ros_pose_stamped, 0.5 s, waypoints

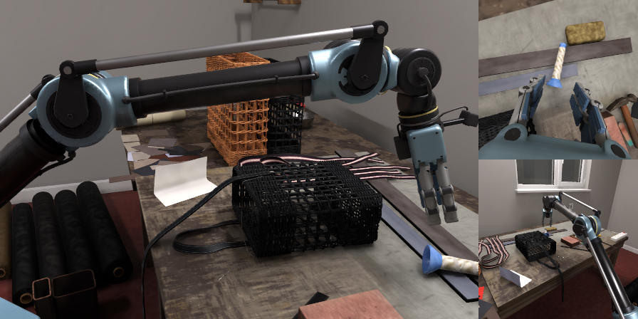R 1133 492 150, 33 8 -94, 23 -97 0, 60. Camera 1115 -279 496, -42 83 -36, 89 45 1
pose: {position: {x: 1.1325, y: 0.4922, z: 0.1501}, orientation: {x: -0.979, y: -0.114, z: -0.169, w: 0.022}}
gripper: {position: 0.0600}

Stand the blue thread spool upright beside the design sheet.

pose: {position: {x: 1.1807, y: 0.5061, z: 0.0686}, orientation: {x: -0.981, y: -0.109, z: -0.159, w: 0.017}}
gripper: {position: 0.0606}
